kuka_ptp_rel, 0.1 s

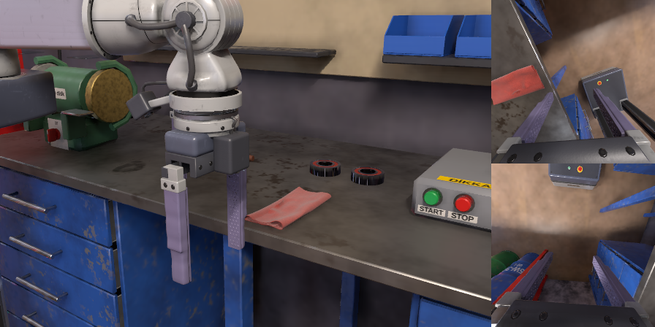R joints -17 153 157 0 -90 17, 729 36 1035, 0 0 -100, 0 100 0, 80. L joints 12 35 49 1 -90 153, 523 271 1035, 0 -1 -100, -26 -97 1, 80. Torso joints 784. Camera 1035 -325 1279, -56 78 -29, 81 58 -1

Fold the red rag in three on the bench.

END
